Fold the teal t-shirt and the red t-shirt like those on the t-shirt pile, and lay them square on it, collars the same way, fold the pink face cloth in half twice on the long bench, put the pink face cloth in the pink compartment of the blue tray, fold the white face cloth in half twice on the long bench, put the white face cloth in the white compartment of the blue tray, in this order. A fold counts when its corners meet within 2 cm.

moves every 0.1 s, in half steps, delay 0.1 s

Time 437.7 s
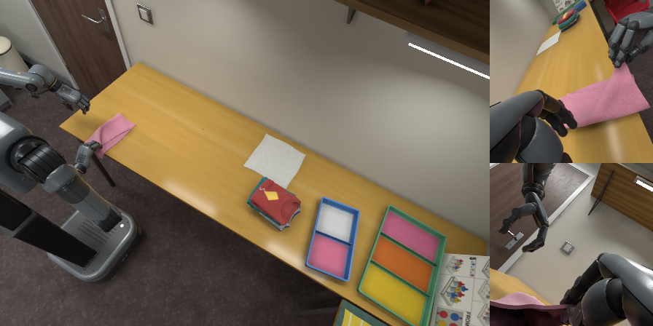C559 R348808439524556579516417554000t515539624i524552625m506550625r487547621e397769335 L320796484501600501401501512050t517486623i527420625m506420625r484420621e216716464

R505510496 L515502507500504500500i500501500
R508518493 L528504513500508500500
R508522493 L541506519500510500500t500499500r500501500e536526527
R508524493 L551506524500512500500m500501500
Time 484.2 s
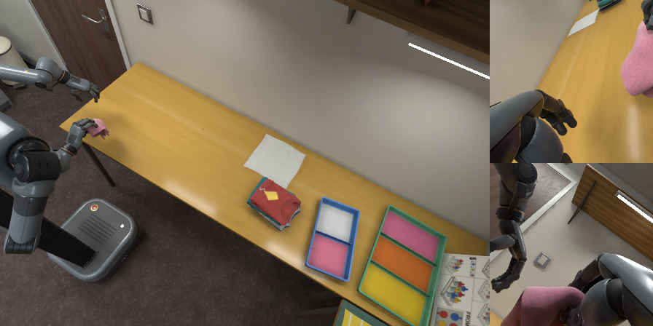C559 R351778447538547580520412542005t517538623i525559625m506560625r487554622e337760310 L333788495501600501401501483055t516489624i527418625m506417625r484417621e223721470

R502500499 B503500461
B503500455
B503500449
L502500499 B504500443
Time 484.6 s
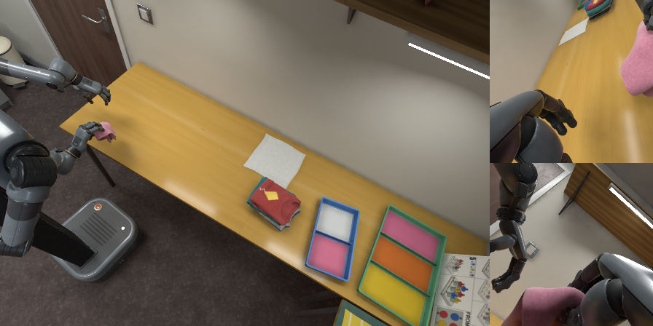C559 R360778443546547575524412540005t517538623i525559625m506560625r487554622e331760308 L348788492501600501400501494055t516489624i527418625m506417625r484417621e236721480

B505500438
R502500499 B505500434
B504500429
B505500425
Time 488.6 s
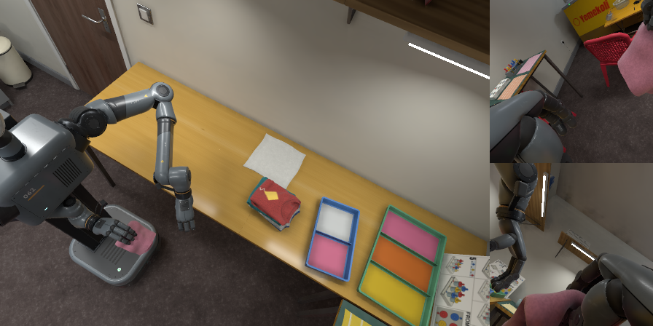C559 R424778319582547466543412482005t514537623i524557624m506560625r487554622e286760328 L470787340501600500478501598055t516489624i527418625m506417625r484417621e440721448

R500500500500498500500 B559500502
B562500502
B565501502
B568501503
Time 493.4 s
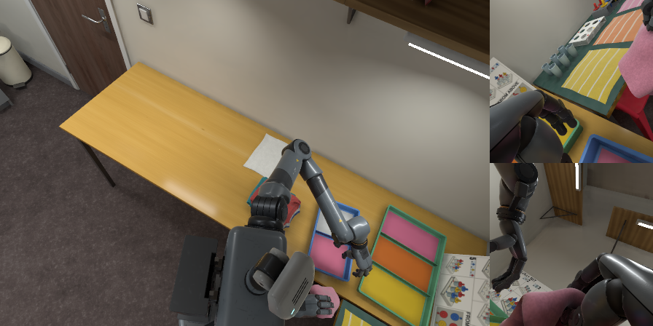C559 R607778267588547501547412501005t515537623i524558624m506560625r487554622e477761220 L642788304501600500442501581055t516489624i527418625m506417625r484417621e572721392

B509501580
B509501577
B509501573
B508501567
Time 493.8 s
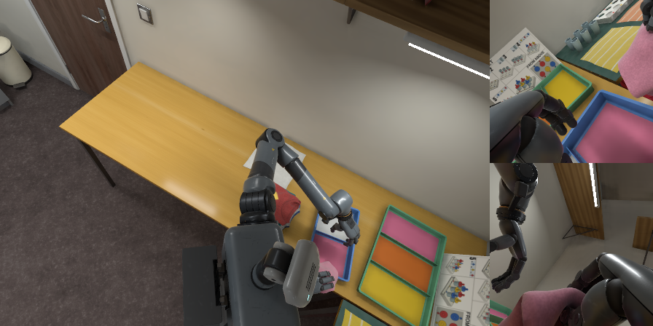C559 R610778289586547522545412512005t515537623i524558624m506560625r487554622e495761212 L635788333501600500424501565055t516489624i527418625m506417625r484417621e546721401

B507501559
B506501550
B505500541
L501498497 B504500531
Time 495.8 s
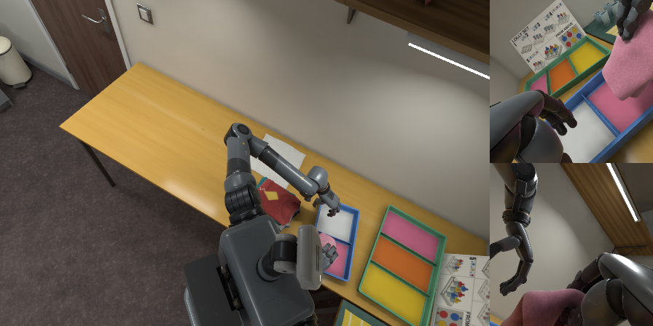C559 R618778314566548558536412532005t516538623i524558624m506560625r487553622e521765210 L621787360501600500410501545055t516489624i527418625m506417625r484417621e518721405

R555506512498464501500i498478490
R556508507498466501500
R551506505498468501500e632522447
R546506504498470501500e644502439
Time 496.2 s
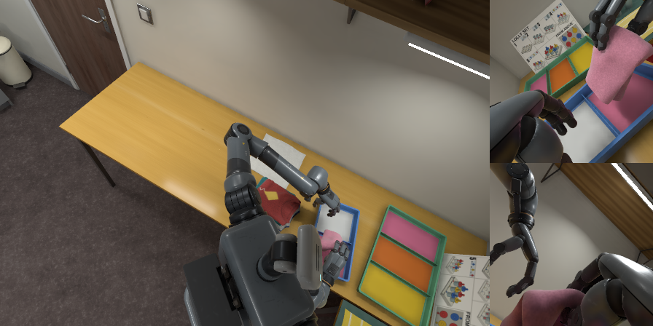C559 R629779317549549573527413541005t517538623i525558625m506560625r487553622e541774206 L621788360501600500410501545055t516489624i527418625m506417625r484417621e518721405

R538506505499476503500e631486445
R532508505498482501500e605480461
R523512504496486501500e558492489
R514514503498488501500e515506512
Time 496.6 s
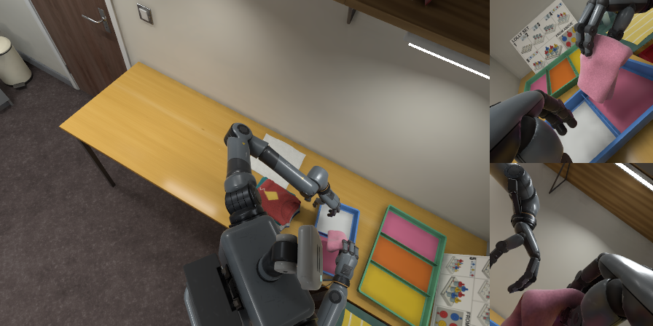C559 R637781319534550580519413546005t517538623i525558625m506560625r487553622e568772195 L621787360501600500410501545055t516489624i527418625m506417625r484417621e518721405

R508522504498490501500e491516527
R508528505498490501500
R508534505498492501500
R510536505498492501500
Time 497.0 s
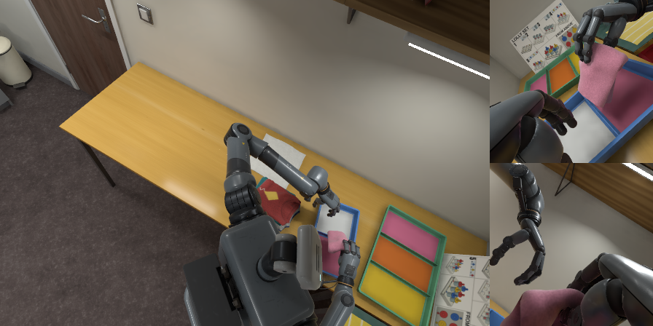C559 R639786320528551581516414549005t517538623i525558625m506559625r487553621e568775200 L621788360501600500410501545055t516489624i527418625m506417625r484417621e518721405

R508536505496494501500
R508530505496494501500
R505522502
R503516501
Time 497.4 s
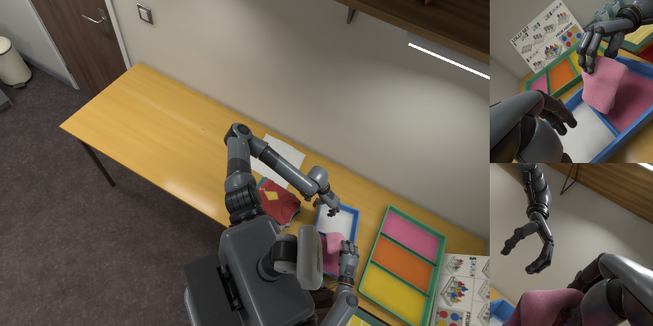C559 R641793321523553582514415551005t517538623i525558625m506559625r487553621e569777205 L621788360501600500410501545055t516489624i527418625m506417625r484417621e518721405

hold
R500502500
hold
hold
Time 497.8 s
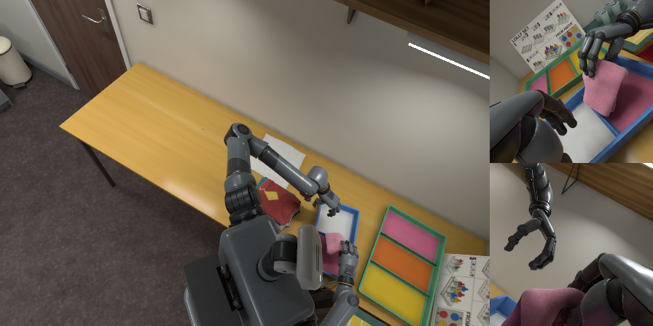C559 R641795321523553582514415551005t517538623i525558625m506559625r487553621e569777206 L621788360501600500410501545055t516489624i527418625m506417625r484417621e518721405

hold
hold
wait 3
R499502498
R499504498
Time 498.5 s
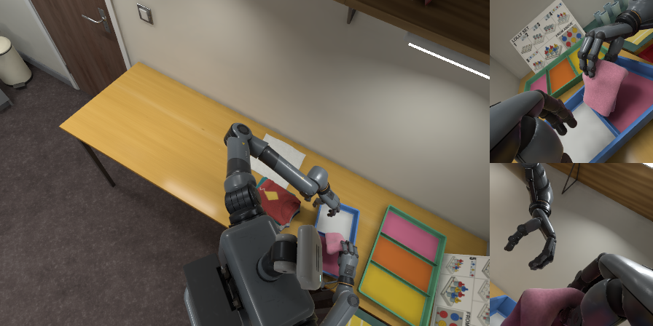C559 R642795321523553582514415551005t517538623i525558625m506559625r487553621e569777206 L621788360501600500410501545055t516489624i527418625m506417625r484417621e518721405

R499508496
R497512497497498499500
R497516497
R499516496498500501500
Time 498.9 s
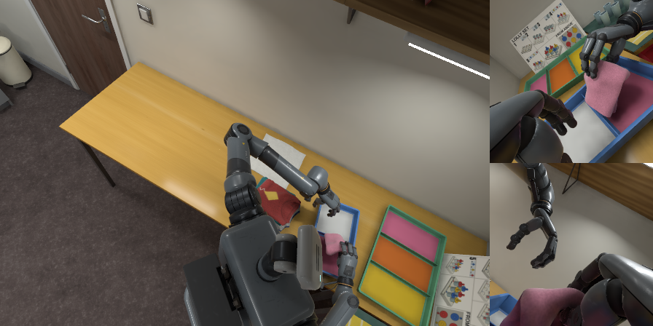C559 R641797321523554581514416552005t517538623i525558625m506559625r487553621e568777206 L621788360501600500410501545055t516489624i527418625m506417625r484417621e518721405

R498514494496500501500
R497510492
R497510491496500501500
R496510489494500502500
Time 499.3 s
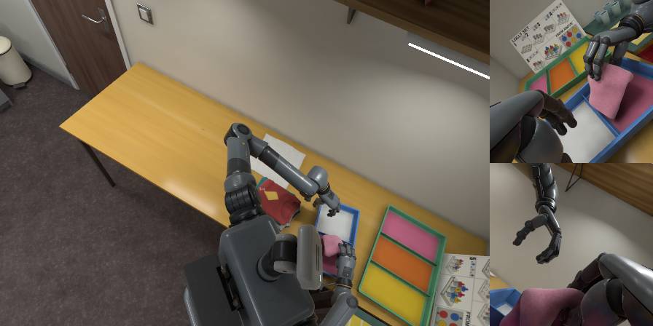C559 R641800320522555580514417554005t517538623i525558625m506559625r487553621e568777206 L621788360501600500410501545055t516489624i527418625m506417625r484417621e518721405

R495512487492500501500
R495514487492500501500
R494514489494500502500
R497512491494500502500
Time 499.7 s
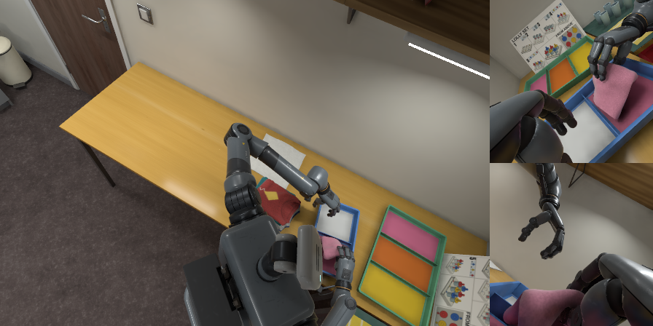C559 R640803317522559577515420557005t517537623i525558625m506559624r487553621e568776203 L621788360501600500410501545055t516489624i527418625m506417625r484417621e518721405

R497512491492500503500
R497510491492500501500e514490480
R497510491494500500500e512490481
R496510489494500502500e509490484
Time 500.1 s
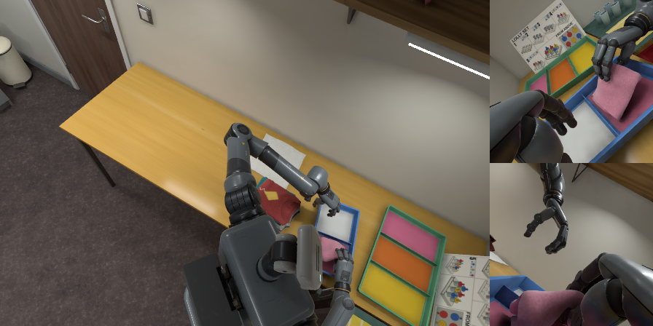C559 R639805315521563574516423561005t517537623i524558625m506559624r487553621e569775199 L621788360501600500410501545055t516489624i527418625m506417625r484417621e518721405

R495510491492500503500e507490485
R495510493492500501500e510492486
R496510495492500501500e514492486
R499510496492500503500e517490487
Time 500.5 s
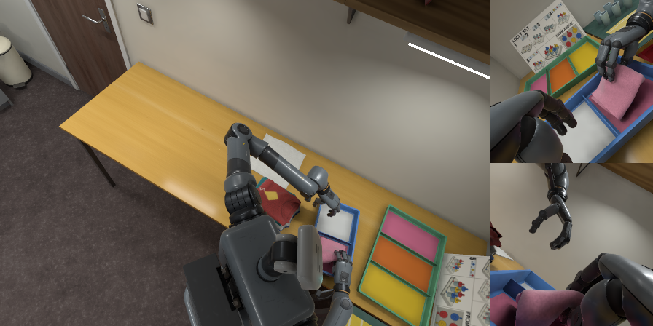C559 R638808313520567571517426565005t517537623i524558625m506559624r487553621e571773196 L621788360501600500410501545055t516489624i527418625m506417625r484417621e518721405

R499510498492498503500e521490488
R500510500490498502500
R500512500490500502500
R502512499492500503500
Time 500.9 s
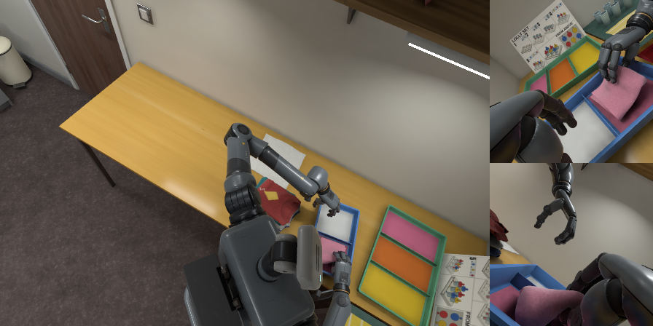C559 R638810312519572567518430569005t517537623i524558624m506559624r487553621e575771194 L621788360501600500410501545055t516489624i527418625m506417625r484417621e518721405

R500510500492500503500
R500506500494500500500
hold
hold
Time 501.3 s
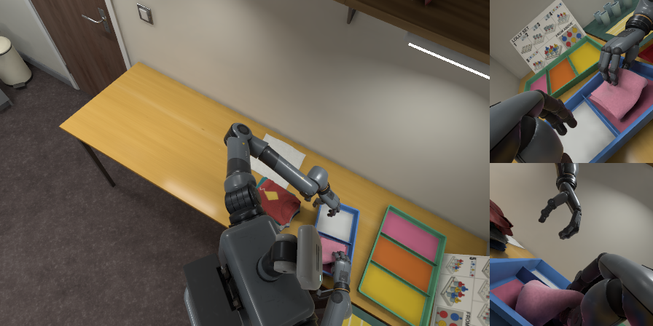C559 R638812312518575563519434573005t517537623i524558624m506559624r487553621e576770194 L621788360501600500410501545055t516489624i527418625m506417625r484417621e518721405

hold
R500496500
R501492502502500499500
R503486501506500498500
R503482501508500497500
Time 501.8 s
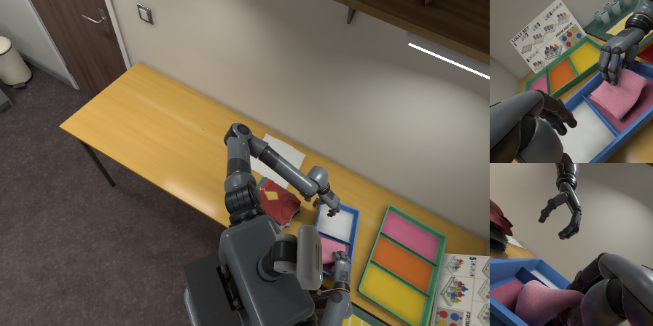C559 R638812312518575564519434573005t517537623i524558624m506559624r487553621e576770194 L621788360501600500410501545055t516489624i527418625m506417625r484417621e518721405

R501480504508500499500
R501480504508500499500e505496496
R501482502506500498500
R501488502504500499500
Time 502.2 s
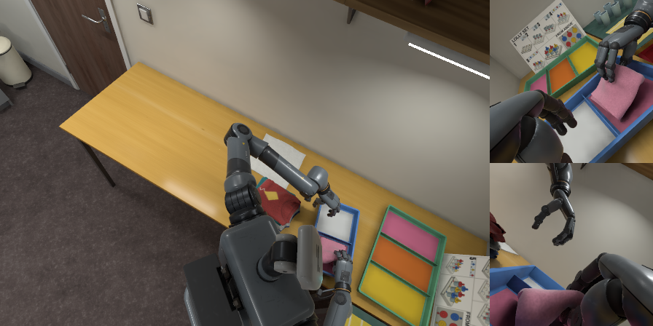C559 R638807313519571568519429568005t517537623i524558624m506559624r487553621e577769193 L621787360501600500410501545055t516489624i527418625m506417625r484417621e518721405

hold
R500498500
hold
hold
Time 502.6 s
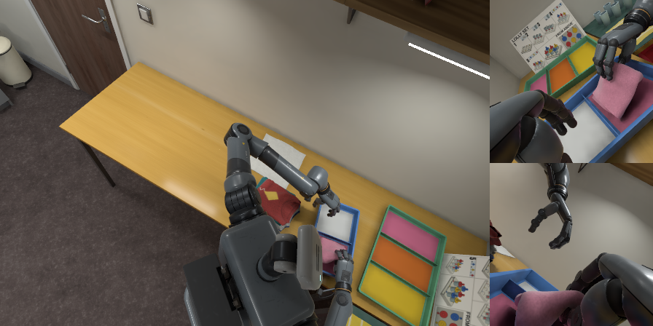C559 R638806313520570569518428567005t517537623i524558624m506559624r487553621e577769192 L621788360501600500410501545055t516489624i527418625m506417625r484417621e518721405

R500498500496500501500
R499492504492498501500
R499482509486498503500
R500476513482500504500
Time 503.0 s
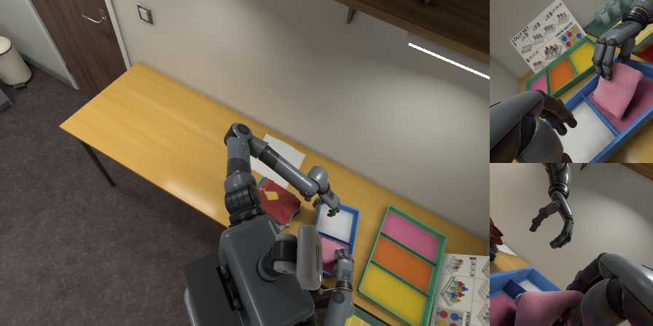C559 R638805314518572566518431570005t517537623i524558624m506559624r487553621e579768192 L621788360501600500410501545055t516489624i527418625m506417625r484417621e518721405

R503474514477502506500
R501474515475500507500
R505476513472500506500
R507478512472500506500
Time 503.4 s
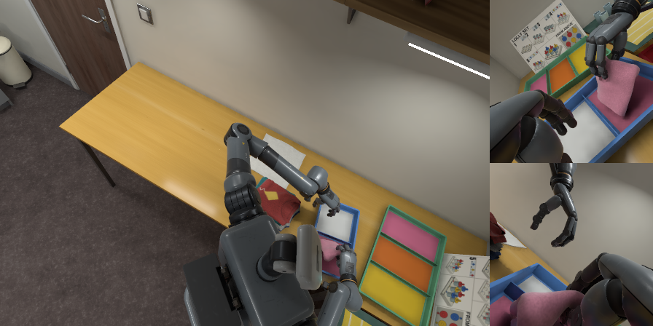C559 R638800316514583553521445581005t517537623i524557624m506559624r487553621e573774200 L621787360501600500410501545055t516489624i527418625m506417625r484417621e518721405

R506482515473502508500
R504484518471500508500
R504486518469500507500
R503488520467500508500t506537481
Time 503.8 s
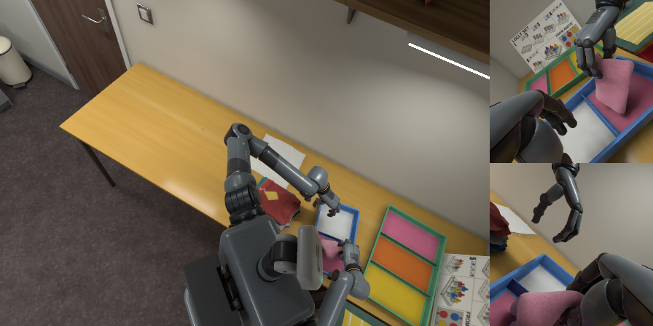C559 R639796319509593535524464590005t517536623i524557624m506558624r487553621e577777210 L621787360501600500410501545055t516489624i527418625m506417625r484417621e518721405

R505488519465500509500
R507488519465500509500
R506490517467500508500
R504490516473500508500r500498499
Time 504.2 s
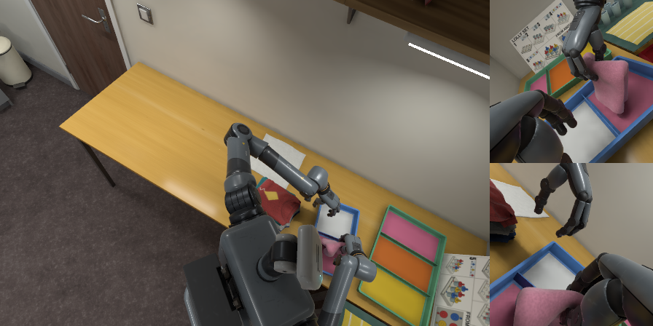C559 R640794322503599510526490596005t517536623i524557624m506558624r487553621e589776220 L621788360501600500410501545055t516489624i527418625m506417625r484417621e518721405

R502492510481500505500
R502496506486500503500
R501498504r500499500
hold
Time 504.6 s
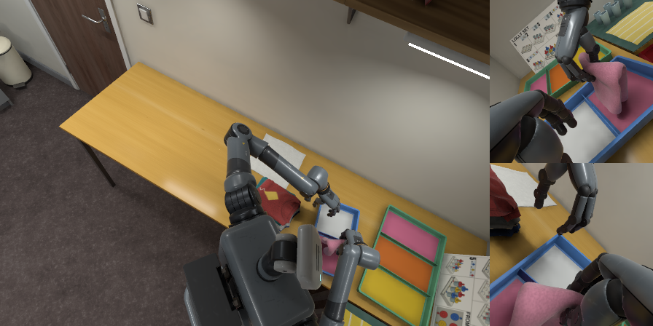C559 R641793324500600496526503596005t517536623i524556624m506558624r487552621e597774227 L621788360501600500410501545055t516489624i527418625m506417625r484417621e518721405

hold
hold
hold
hold
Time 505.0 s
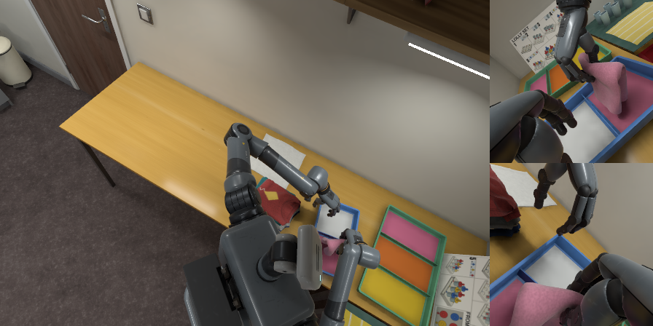C559 R641793324500600496526503596005t517536623i524556624m506558624r487552621e598774228 L621788360501600500410501545055t516489624i527418625m506417625r484417621e518721405

hold
hold
hold
hold
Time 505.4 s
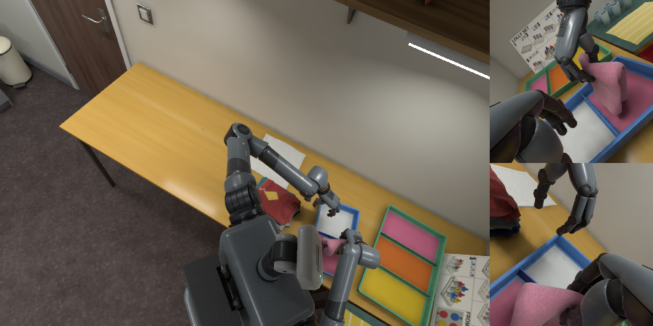C559 R641793324500600497526503596005t517536623i524556624m506558624r487552621e597774228 L621788360501600500410501545055t516489624i527418625m506417625r484417621e518721405

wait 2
R501502504
R503504508
R502508512503498501500
R501510515
R502510512504500499500
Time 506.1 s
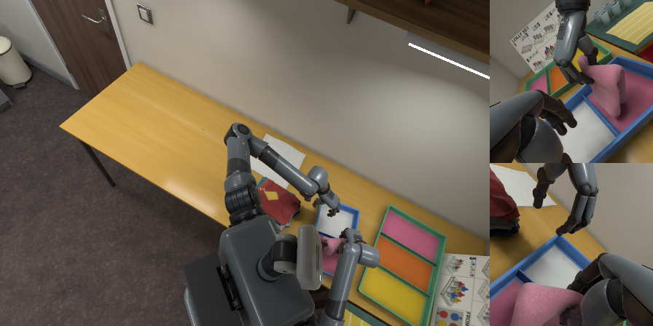C559 R641794325500600497526503597005t517536623i524556624m506558624r487552621e598774229 L621788360501600500410501545055t516489624i527418625m506417625r484417621e518721405

R503510508
R500510500506500498500
R499508496509500497500
R498506490512500498500
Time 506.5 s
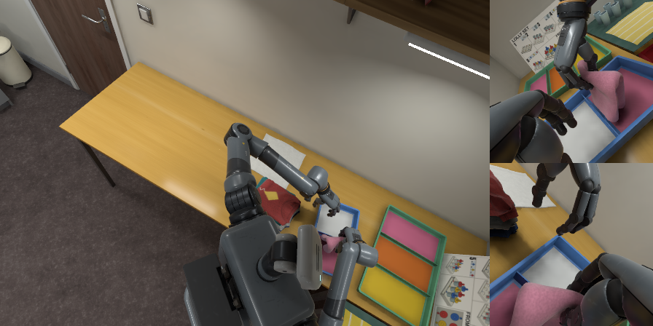C559 R642797327501600500526499597005t517536623i524556624m506558624r487552621e597774228 L621788360501600500410501545055t516489624i527418625m506417625r484417621e518721405

R497506486512500498500
R495508487514500497500
R496510489513500495500m500488495
R495508487513500495500
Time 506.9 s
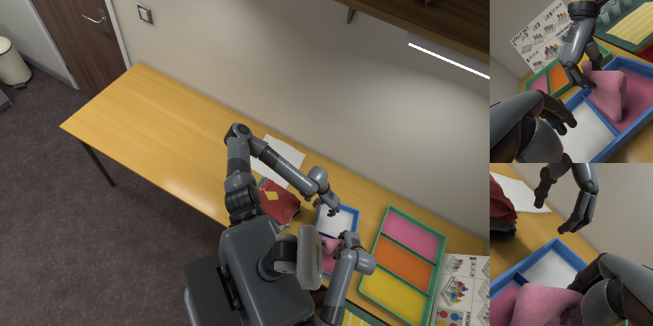C559 R641798325503599510526490596005t517536623i524557624m506558624r487552621e592776223 L621788360501600500410501545055t516489624i527418625m506417625r484417621e518721405

R497508486516500496500t505537481m500488495
R496508484516500496500t504529487i499484493m500490496r500501500
R494508485516500496500t502513496i499493498m500496499r500504500
R494510485516500496500t500501500i500500501m500499500r500505500
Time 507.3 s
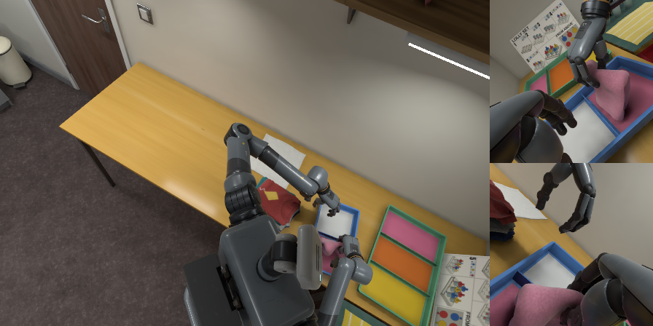C559 R641800323506598520525479594005t517536623i524557624m506559624r487553621e586777217 L621788360501600500410501545055t516489624i527418625m506417625r484417621e518721405

R496510484518500496500t500499500i500502500m500501500r499506499
R496508484517500494500
R495508487517500494500t501500499
R495508487516500496500
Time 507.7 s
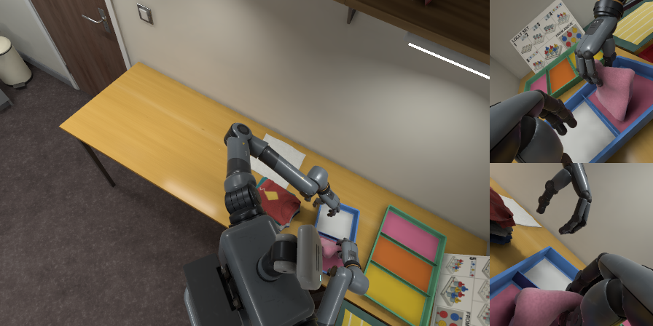C559 R640802320510594532524466591011t516533624i525560625m506560625r486559621e580777211 L621788360501600500410501545055t516489624i527418625m506417625r484417621e518721405

R495508487516500496500t501501499m500499499
R495510487518500496500i500499499
R494510485519500495500
R494510485519500495500t500502500
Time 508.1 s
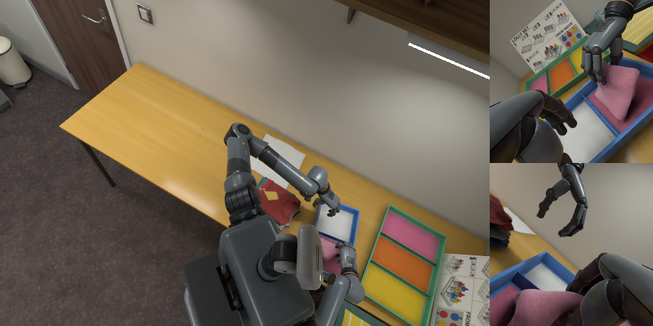C559 R639803318513589544523454586011t517532623i525560625m506560624r486560620e575776205 L621788360501600500410501545055t516489624i527418625m506417625r484417621e518721405

R494512485521500494500t500504499i500498499r500496500
R495514487521500494500t501510497i500494498m500497499r500495500
R495512487521498494500t501516494i499491497m500495498e523474458
R494510489519498495500t502516495e540466458
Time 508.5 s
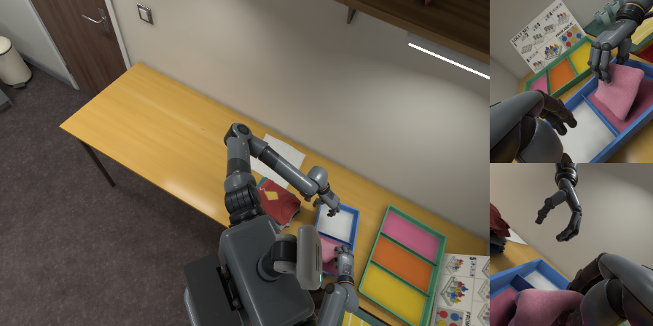C559 R638805315516581557521441578009t517534623i525560624m506560624r487557621e575773197 L621787360501600500410501545055t516489624i527418625m506417625r484417621e518721405

R495510491516500496500e555458458
R498508494510500498500e568454464
R500504494506500498500t501513496e567454473
R500502494t501511496i499492498
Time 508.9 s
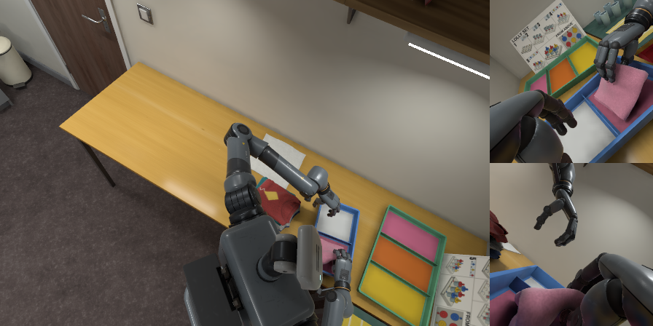C559 R637807314518573566519432570007t517536622i525559624m506560624r487555621e585764189 L621788360501600500410501545055t516489624i527418625m506417625r484417621e518721405

Rt501509497i499493498m500496499r500499500
Rt501508498i499494499
Rt501507498i500495499m500497499
Rt501506499r500499500
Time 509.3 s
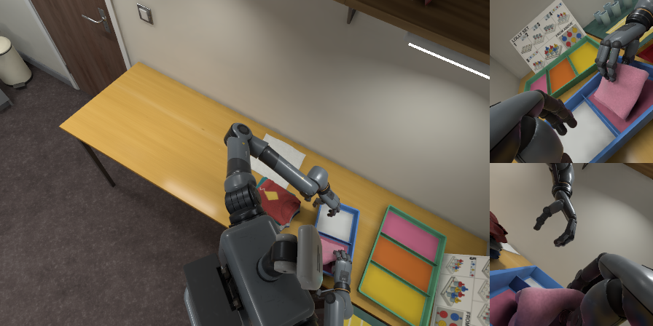C559 R637808313519572567518431570007t517536623i525559624m506560625r487555621e591760187 L621788360501600500410501545055t516489624i527418625m506417625r484417621e518721405

Rt500505499i500496499
Rt500503499i500497499m500498499r500499500
Rt500502499i500498499r500499500
R501502502t500502500
R501504502498500501500t500502500m500498500r500499500
R501506502496500501500t500502500i500498500e469522509
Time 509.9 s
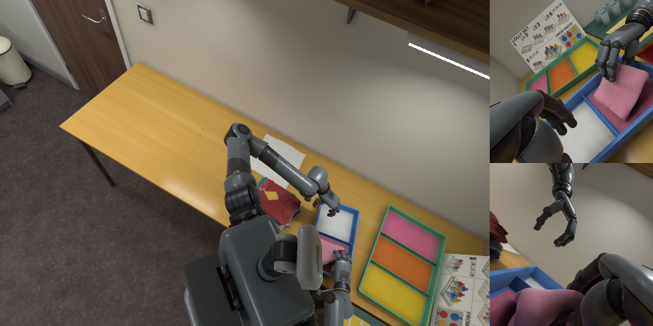C559 R637808313519572567518431570009t517534623i525560625m506560625r487554621e591760187 L621787360501600500410501545055t516489624i527418625m506417625r484417621e518721405

R500510500496500501500e462526512
R499512498494500502500e468522512
R501514497494500502500r500499500e474518512
R502514499494500502500e483514511
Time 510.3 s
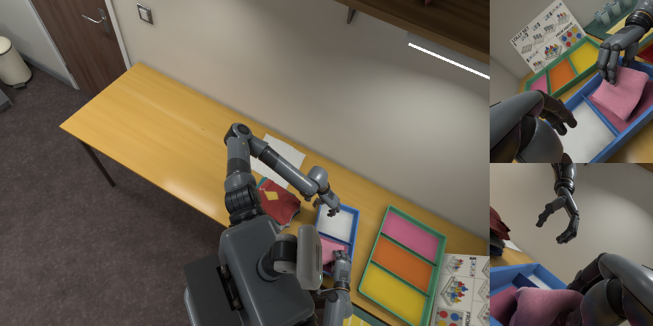C559 R637810313518574564519433572010t517533624i525559625m506559625r487553621e585765189 L621788360501600500410501545055t516489624i527418625m506417625r484417621e518721405

R502514499496500501500
R500512500496500501500
R500512500
R501512502497500499500
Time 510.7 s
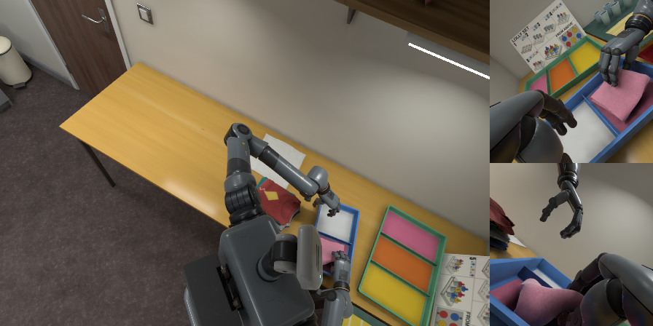C559 R637813313517577562520436574010t517533624i525559625m506559625r487552621e583767191 L621788360501600500410501545055t516489624i527418625m506417625r484417621e518721405

R503512503
R501510504498500501500
R501508504
R500506506
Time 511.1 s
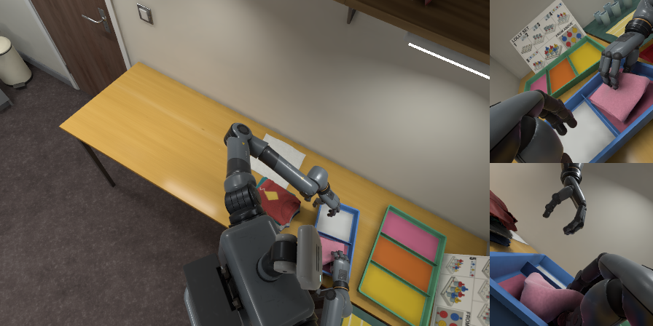C559 R638815313517578561520437575010t517533624i525559625m506559625r487552621e583768192 L621787360501600500410501545055t516489624i527418625m506417625r484417621e518721405

R501502508504500499500
R498498518510498498500e567468490
R502502512509500497500e608438486
R508508499504502499500e591442492
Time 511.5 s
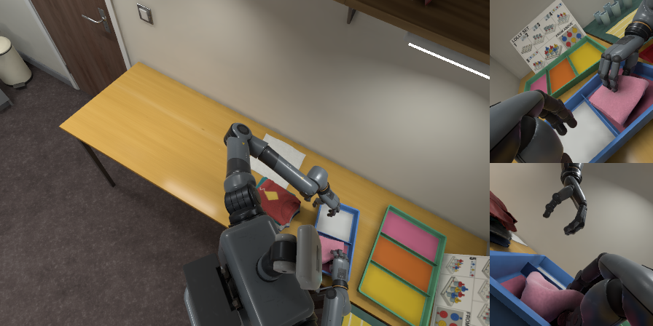C559 R637815316517575564519434573010t517533624i525559625m506559625r487552621e589765192 L621787360501600500410501545055t516489624i527418625m506417625r484417621e518721405

R507508495504502499500
hold
hold
hold
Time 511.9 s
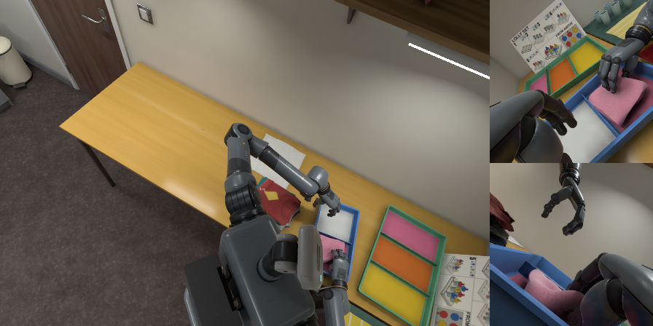C559 R639817316519573566519432571010t517533624i525559625m506559625r487552621e602757191 L621788360501600500410500545055t516489624i527418625m506417625r484417621e518721405

hold
L509504490499498498500t500499500
L518508480499498496500t500498500i500502500m500502500r500502500
L527514464498496494500t501494500i500503500
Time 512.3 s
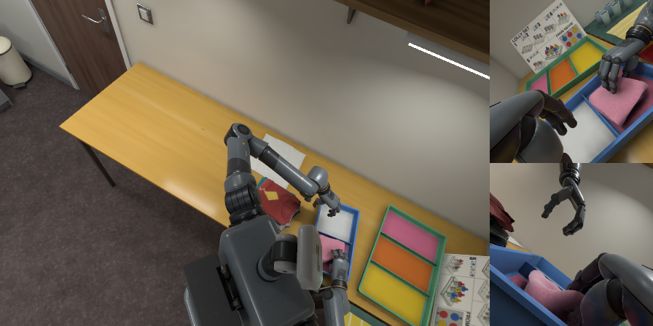C559 R638817316519573566519432571010t517533624i525559625m506559625r487552621e602757191 L622788359501600500410501544055t516489624i527418625m506417625r484417621e518722405

L537518450497494492500t500498500i500502500
L548522440494492489500t500496500i500503500m500502500r500503500
L556522439495492487500t501486498i499509499m500505499r500505500
L556526437495492487500t500497500i500504500m500505500
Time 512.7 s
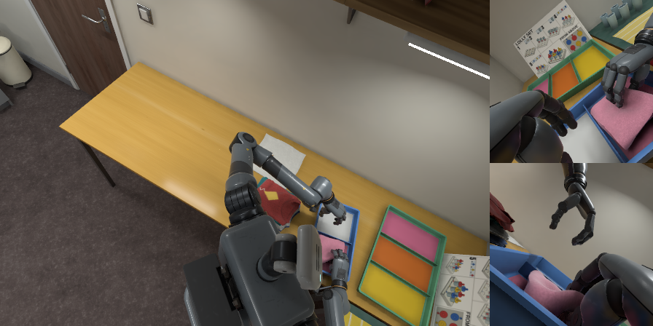C559 R638817316519573566519432571010t517533624i525559625m506559625r487552621e602757191 L630791349507600498409507540049t517485624i527420625m506419625r484420621e525734401

L552530438494494485500t500492499i500505500r500503500
L542532446494496485500t499504501i500499501
L531530457494496485500i500499500m500501500r500501500
L521530469494498485500
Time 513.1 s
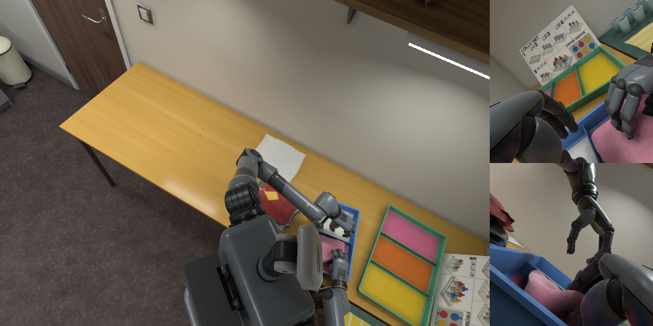C559 R638817316519573566519432571010t517533624i525559625m506559625r487552621e602757191 L641798336516599494408517536035t517477623i526426625m506424624r485424621e533749393

L515532477496498484500t500502500
L511534483496500484500
L507536485494500485500
L505534490496500489500
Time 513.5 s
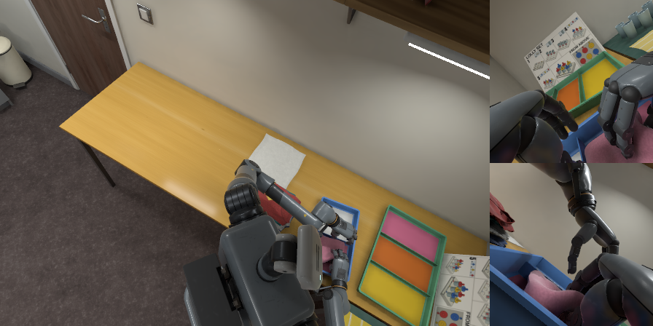C559 R638817316519573566519432571010t517533624i525559625m506559625r487552621e602757191 L646804331527596491410528534040t516481624i526425625m506425624r485425621e532758385

L503528490497500492500
L502520495
L501518497499500498500
L501514497
